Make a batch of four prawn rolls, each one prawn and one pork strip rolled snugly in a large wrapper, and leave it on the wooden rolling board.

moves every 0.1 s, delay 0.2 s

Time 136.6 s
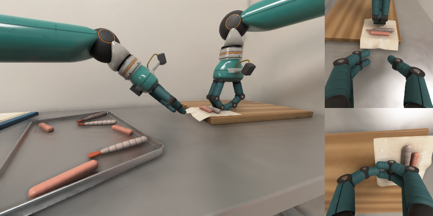C512 R549523344500600500402500479000t500494629i512503630m488503630e608455300 L510519336575565515521499402039t500529645i512473646m488472646e411486277 E482512

R503500501
hold
hold
hold
hold
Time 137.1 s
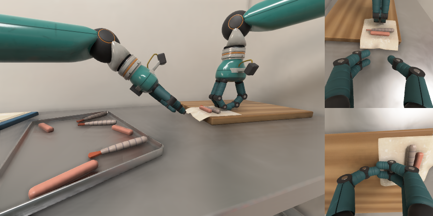C512 R550523345500600500402500479000t500494629i512503630m488503630e609455299 L510519336575565515521499402039t500529645i512473646m488472646e411486277 E482512

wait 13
L500501503504496501500
R498500499 L501503506507492501500
R497500499 L501504506507491501500
R497500500 L502504505507491501500
R497500500 L502503505508491501500
R497500500 L502502506508491502500
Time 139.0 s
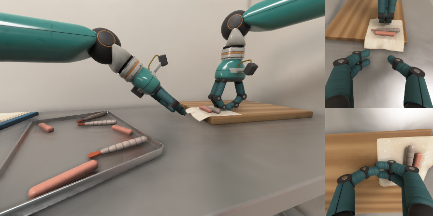C512 R549523344500600500402500479000t500494629i512503630m488503630e608455300 L510521339571564529531509405039t500529645i512473646m488472646e409484276 E482512

R497500499 L502502506507491502500
R497500499 L502503505506492501500
L503505504504495500500
R499500500 L505505503502498500500
Le504499503
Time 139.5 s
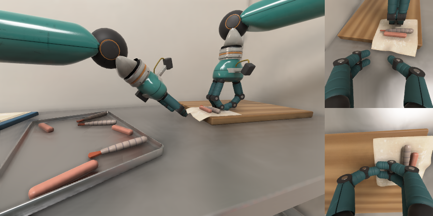C512 R548523344500600500402500479000t500494629i512503630m488503630e608455300 L511522342564560548545522413039t500529645i512472646m488472646e410485276 E482512

hold
L500500500
hold
hold
hold
